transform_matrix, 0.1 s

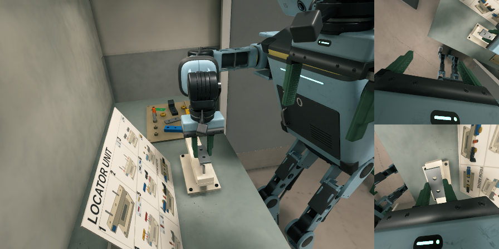R 514 31 1003, 1 -2 -100, 98 -20 1, 31. L 432 292 1239, 0 0 -100, 0 -100 0, 110. Base. Camera 721 501 1407, -28 -81 -51, -93 36 -5
right matrix: 0.204 0.979 0.010 0.514 0.979 -0.204 -0.016 0.031 -0.013 0.013 -1.000 1.003; gripper: 0.031
left matrix: 1.000 0.000 -0.005 0.432 0.000 -1.000 -0.002 0.292 -0.005 0.002 -1.000 1.239; gripper: 0.110
base: 0.000 0.000 0.000

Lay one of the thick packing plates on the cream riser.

right matrix: 0.203 0.979 0.012 0.513 0.979 -0.202 -0.014 0.030 -0.011 0.015 -1.000 1.000; gripper: 0.000
left matrix: 1.000 0.000 -0.004 0.432 0.000 -1.000 -0.002 0.292 -0.004 0.002 -1.000 1.239
